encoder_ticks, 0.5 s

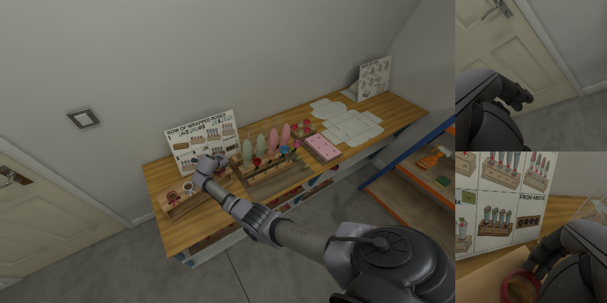R joints 31 3 50 -36 -71 86, 593 -401 146, 5 -1 -100, 22 -97 2, 46, tips 16 15 124, 23 77 126, 5 75 125, -12 42 57, -28 39 52. L joints 0 22 116 18 -78 10, 476 359 253, 0 0 -100, -100 0 0, 96, tips 15 12 123, 26 -105 124, 5 -106 125, -16 -106 122, -40 -102 103. Torso joints 597. Base. Head -48 52. Camera 210 -56 944, 41 -46 -79, -74 -67 0
2399,2081,2613,1639,1235,3022,46,16,15,124,23,77,126,5,75,125,-12,42,57,-28,39,52,2052,2299,3365,2252,1165,2157,96,15,12,123,26,-105,124,5,-106,125,-16,-106,122,-40,-102,103,597,0,0,2048,1501,2640

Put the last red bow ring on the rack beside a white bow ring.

2402,2080,2594,1636,1248,3032,31,15,22,124,23,73,125,5,72,124,-12,42,57,-27,39,52,2052,2299,3365,2252,1165,2157,96,15,12,123,26,-105,124,5,-106,125,-16,-106,122,-40,-102,103,597,0,0,2048,1502,2640
